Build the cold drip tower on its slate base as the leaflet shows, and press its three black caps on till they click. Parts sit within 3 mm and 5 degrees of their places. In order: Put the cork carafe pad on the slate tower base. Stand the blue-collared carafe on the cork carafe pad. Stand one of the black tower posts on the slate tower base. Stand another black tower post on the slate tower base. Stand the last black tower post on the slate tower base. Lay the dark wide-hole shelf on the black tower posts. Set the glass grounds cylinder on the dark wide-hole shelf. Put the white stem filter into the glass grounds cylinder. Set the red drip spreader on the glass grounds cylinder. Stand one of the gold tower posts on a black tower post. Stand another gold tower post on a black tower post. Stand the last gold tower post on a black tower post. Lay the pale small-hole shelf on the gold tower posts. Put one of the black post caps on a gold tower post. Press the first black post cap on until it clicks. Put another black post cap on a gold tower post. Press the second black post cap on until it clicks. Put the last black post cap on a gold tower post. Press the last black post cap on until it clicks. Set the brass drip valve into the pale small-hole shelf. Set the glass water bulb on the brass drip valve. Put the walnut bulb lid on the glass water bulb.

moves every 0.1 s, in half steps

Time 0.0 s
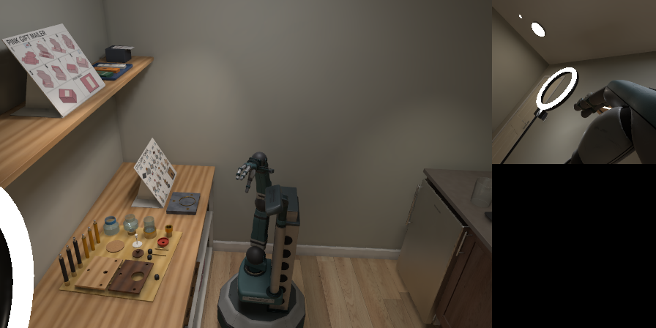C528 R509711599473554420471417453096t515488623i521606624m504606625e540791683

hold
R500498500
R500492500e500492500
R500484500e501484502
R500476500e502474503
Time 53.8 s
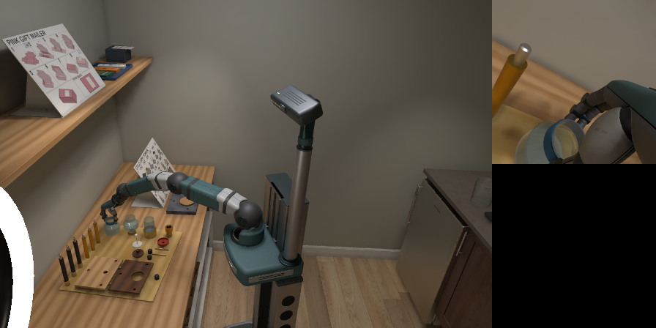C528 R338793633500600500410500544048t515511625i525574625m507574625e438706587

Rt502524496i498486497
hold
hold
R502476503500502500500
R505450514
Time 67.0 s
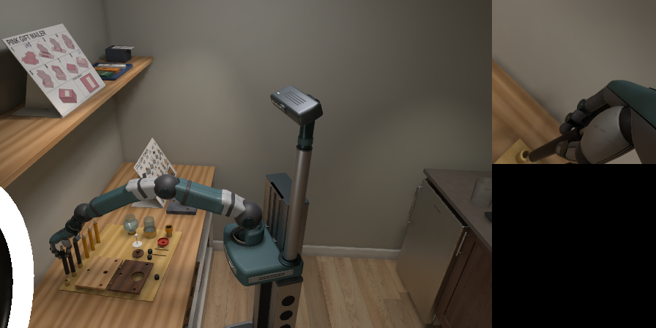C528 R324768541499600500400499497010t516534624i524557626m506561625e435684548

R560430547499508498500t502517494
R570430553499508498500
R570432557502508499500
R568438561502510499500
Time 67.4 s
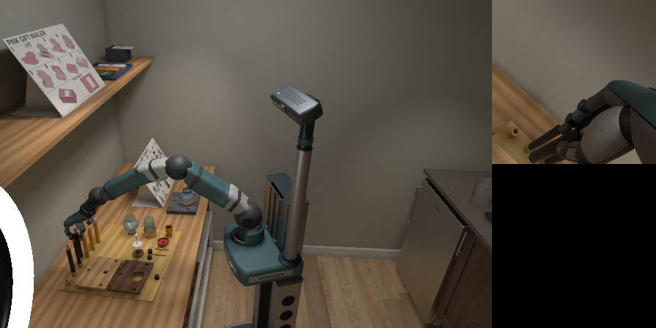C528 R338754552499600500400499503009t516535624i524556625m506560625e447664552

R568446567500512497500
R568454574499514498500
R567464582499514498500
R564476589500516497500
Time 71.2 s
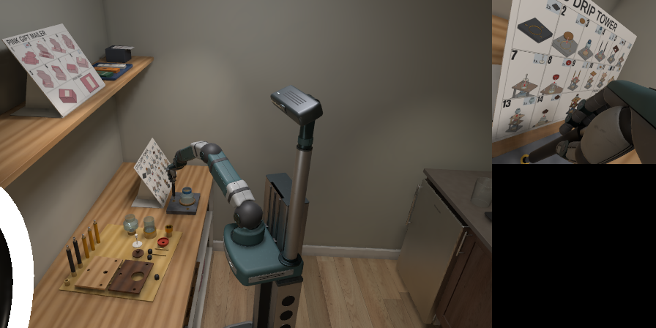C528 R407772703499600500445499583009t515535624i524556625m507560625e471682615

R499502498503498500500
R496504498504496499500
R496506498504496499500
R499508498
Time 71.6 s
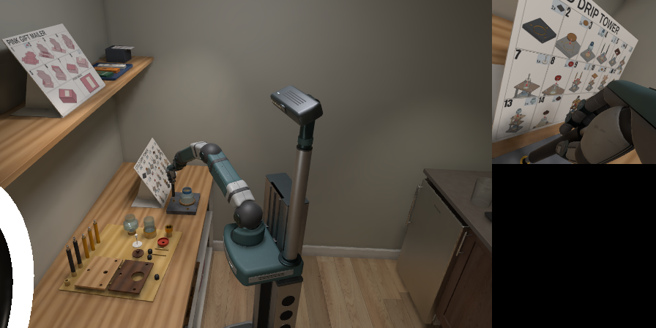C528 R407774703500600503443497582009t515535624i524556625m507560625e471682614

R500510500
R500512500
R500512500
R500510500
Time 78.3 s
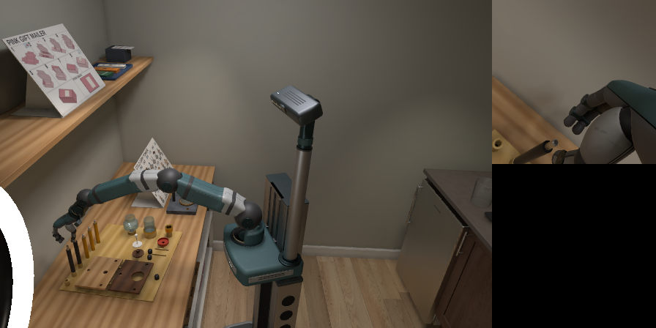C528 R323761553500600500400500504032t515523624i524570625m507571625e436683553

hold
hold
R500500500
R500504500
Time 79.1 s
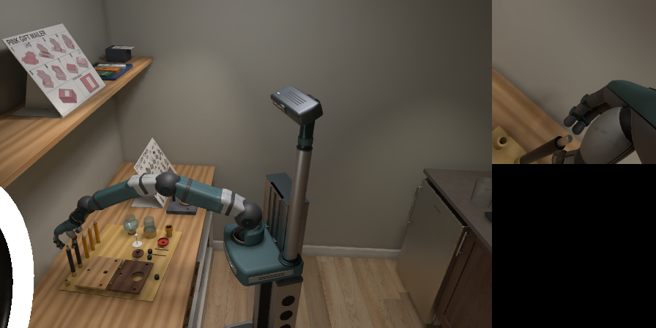C528 R322770553500600500400500503032t515523624i524570625m507571625e435686553

R500546500
R500542500
R500538500
R500530500
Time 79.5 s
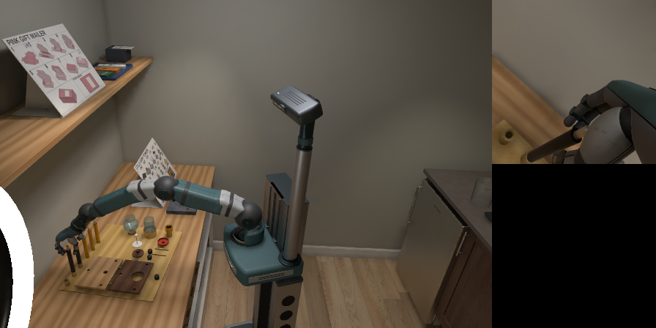C528 R322778553501600500400501503032t515523624i524570625m507571625e433691553

R500518500
hold
hold
Rt500505500i500495500m500495500
hold
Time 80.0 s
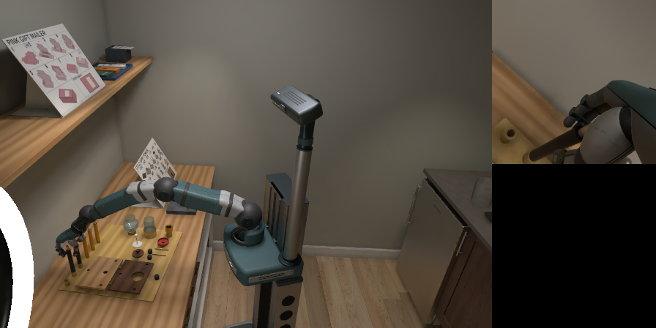C528 R322780553500600500400500503028t515526624i524568626m507568625e432693553

Ri500495500m500495500
Rt500504500i500494500m500495500
Rt500504500i500495500m500495500
Rt500504500i500494500m500495500
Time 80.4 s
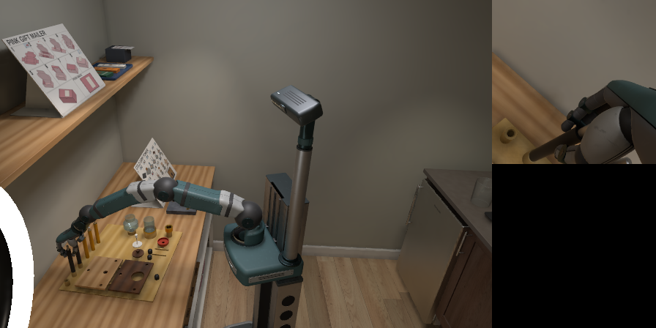C528 R322780553500600500400500503016t515531624i524561626m507562625e432693553

Rt500504500i500494500m500495500
Rt500504500i500494500m500494500
Rt500502499i500498499m500498499
Rt501510497i499496498m499496498
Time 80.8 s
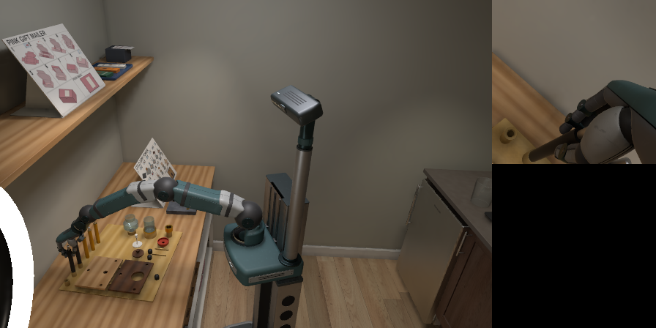C528 R322780553500600500400500503012t515531625i524557626m507559626e432693553

Rt502517494i498494497m499494496
Rt502519494i498492497m499492496
Ri498491497m500491496
Rt501517494
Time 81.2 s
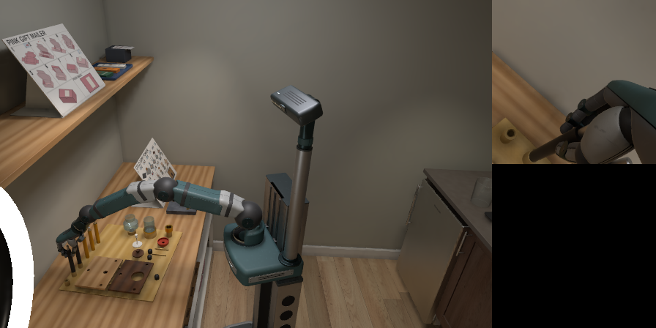C528 R322780553500600500400500503010t516534624i524557625m506558625e432693553

hold
hold
R503478500
R504454502
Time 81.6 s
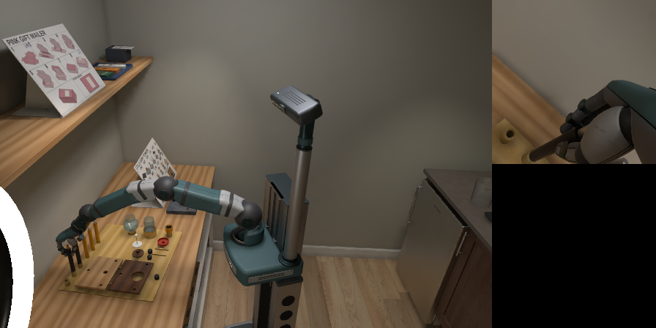C528 R322777553500600500400500503010t516534624i524557625m507559625e433691553

R514434509500502500500
R530428520500504500500
R548424534500506500500
R561422542500506500500
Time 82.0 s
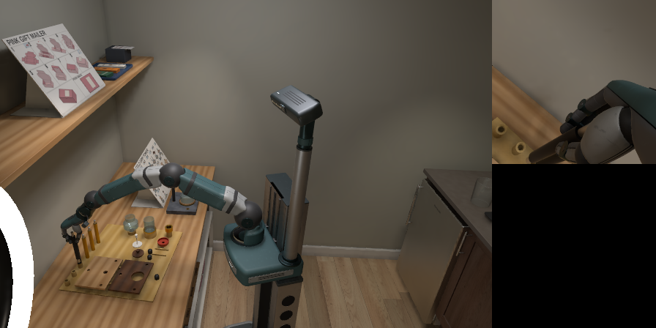C528 R330762558500600500400500506010t516534624i524557626m507559625e439677554

R566422545500508500500
R569424548499508498500
R570426553500510497500
R570430560500510497500
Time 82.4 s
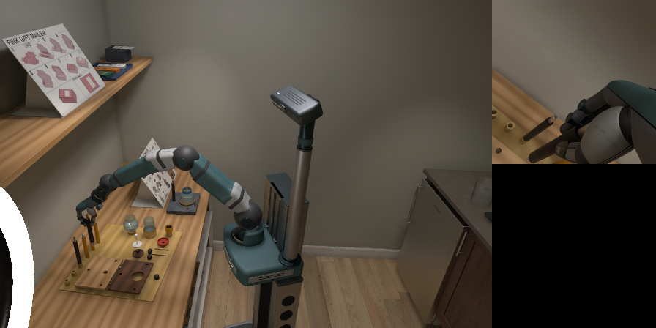C528 R344746568500600500401500513010t516534624i524558626m507559625e452659557

R570440567502512499500
R569450576500514500500
R566462585499516498500
R564474592500518497500
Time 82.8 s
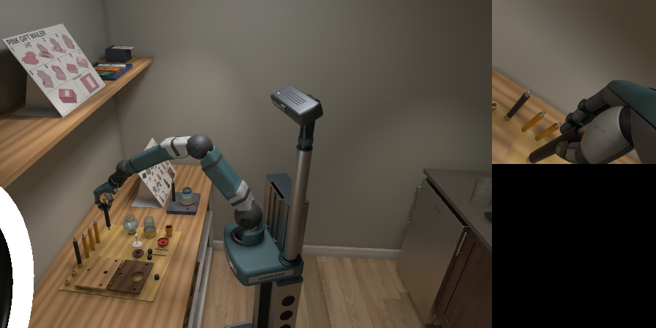C528 R359736583500600500403500523010t516534624i524558626m507559625e465648561

R560486597500520497500
R557496600500520500500
R554506602500520500500
R554510605502520499500
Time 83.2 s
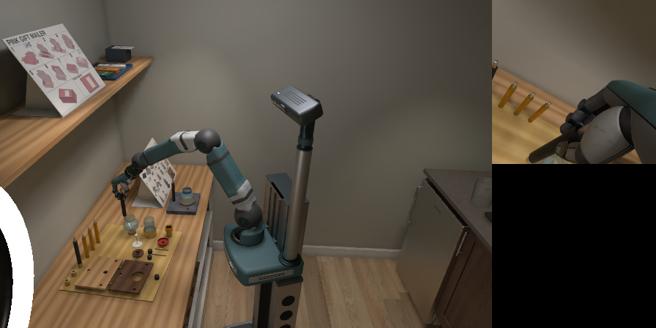C528 R369736601500600500407500536010t516534624i524558626m507559625e472645566

R552512606502520499500
R552512603500522500500t500516495
R552512603500522500500
R552512606502520499500
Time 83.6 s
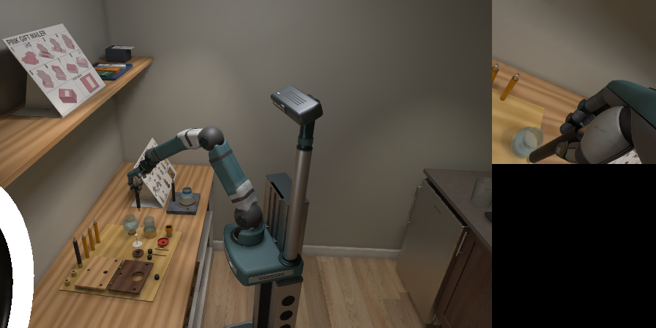C528 R381739625500600500414500551010t515533624i523557625m507559625e475645572

R552512606502520499500
R552512603500520500500
R554512602500520500500
R554512602500520500500
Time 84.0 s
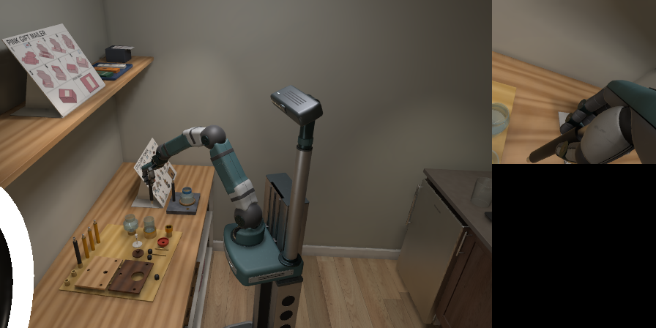C528 R392742646500600500423500564010t515533624i523557625m507559625e476647580

R552512603500520500500
R554512605500520500500
R552512603502518499500
R554510602502518499500
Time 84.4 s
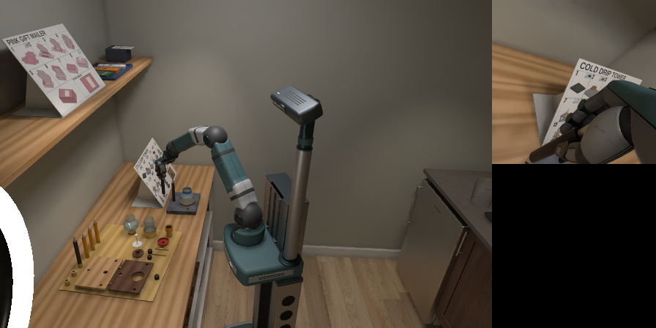C528 R403744667501600500432501574010t515533624i523557625m507559625e477651589

R554510602500518500500
R554512602501518502500
R553512600503516500500
R553512600502516499500
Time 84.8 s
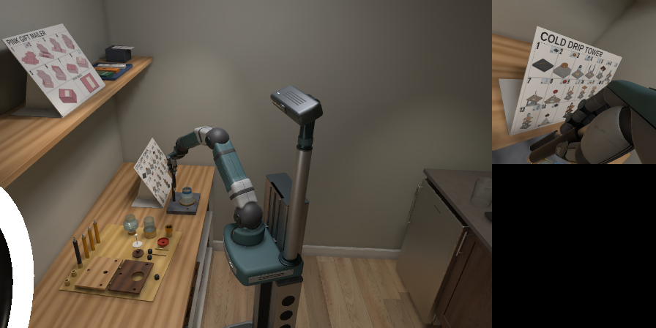C528 R414747689501600500442500582010t515533624i523557625m507559625e479657599

R554512602500516500500
R554512602500516500500
R553512600502514499500
R552516599503514500500
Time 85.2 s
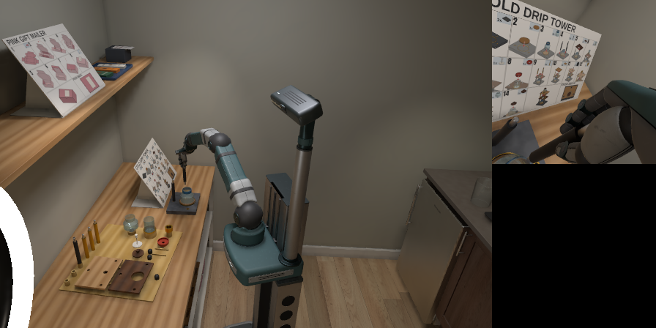C528 R423749707501600499451501587010t515533624i523557625m507559625e481668611

R545538586501512502500
R536562568501510502500
R523582540
R509586516
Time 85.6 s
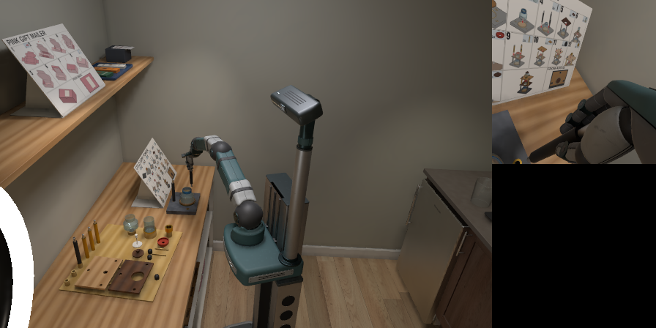C528 R431764722501600500457501591010t515533624i523557625m507559625e481682621

R503570500
R500548497
R502524499500500500500
hold
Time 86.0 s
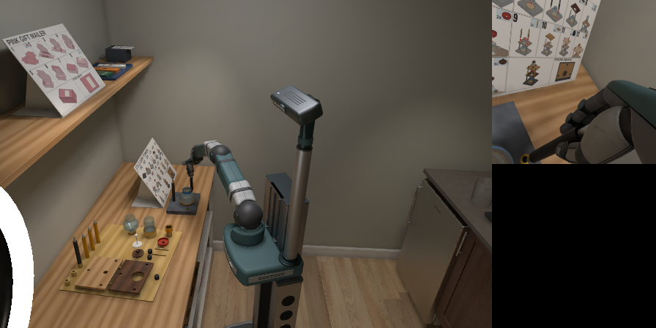C528 R431772722501600500457500591010t515533624i523557625m507559625e481688622

hold
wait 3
R498502501500502503500
R498506501500504503500
R500510500
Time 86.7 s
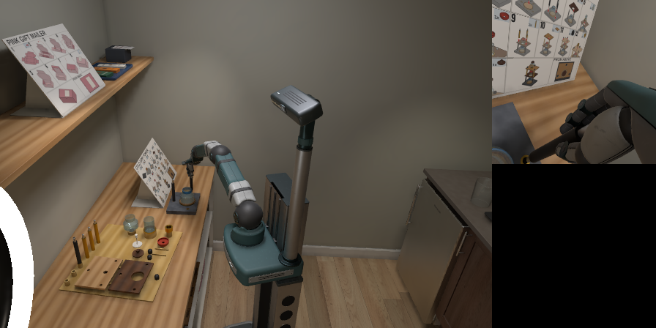C528 R431773722500600500459500591010t515533624i523557625m507559625e481688623

R500512500
R500512500
R500512500
R500510500
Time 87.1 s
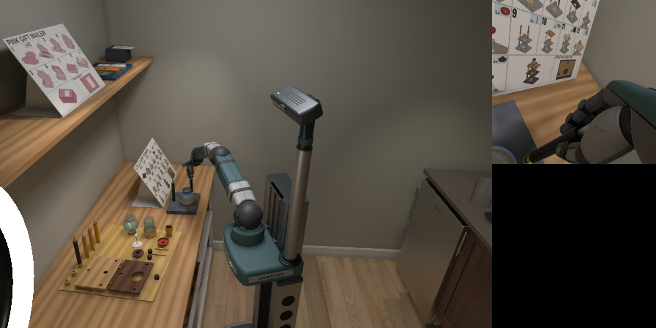C528 R431776722499600500459500591010t515533624i523557625m507559625e480690623

R500510500
R500510500
R500510500
R500510500
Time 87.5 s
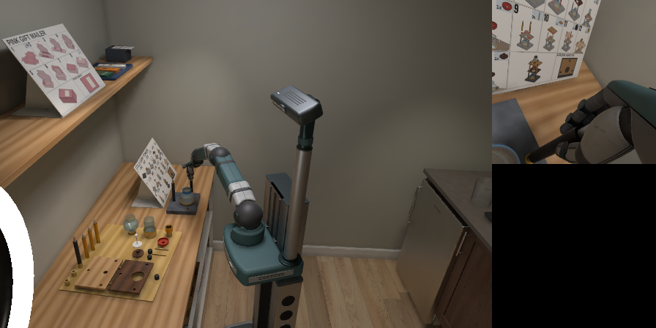C528 R431778722499600500459500591010t515533624i523557625m507559625e480691624

R499512498
R499512498
R500510500
R502510499
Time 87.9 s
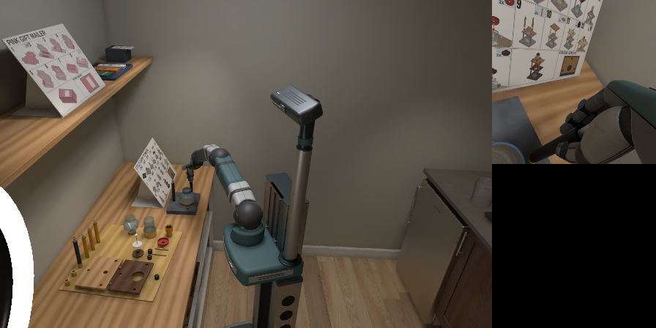C528 R430781722499600500459500591010t515533624i523557625m507559625e480692624

R502510499
R500506500
hold
hold
